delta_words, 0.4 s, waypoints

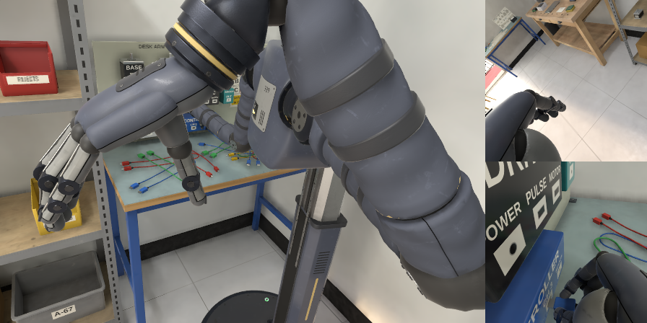R -140 593 1496, -28 81 51, 89 2 46, 2, tips 14 37 124, 15 62 126, 7 45 62, -10 43 55, -22 42 51. L -86 175 247, 0 100 0, 97 0 22, 96, tips 15 12 123, 21 -106 124, 4 -106 125, -13 -107 122, -28 -104 102. Base. Camera 666, 4 46 89, 100 -9 0

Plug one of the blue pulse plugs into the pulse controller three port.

R left 9 away 8 cw 2 close 2t509538479i509460477m500500500r500500500l500500500 L left 1 away 1 tipaway 0 B500500500
